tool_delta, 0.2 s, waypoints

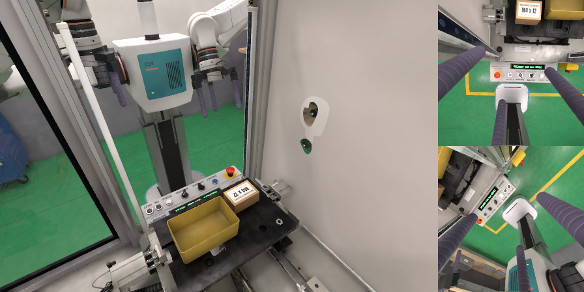R -321 221 556, 0 100 0, -86 0 -51, 116. L -10 313 652, 17 93 -32, -71 -11 -70, 116. Camera 665, -2 58 82, 100 4 0

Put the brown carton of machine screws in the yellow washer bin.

R500500500 L516525544496514492500
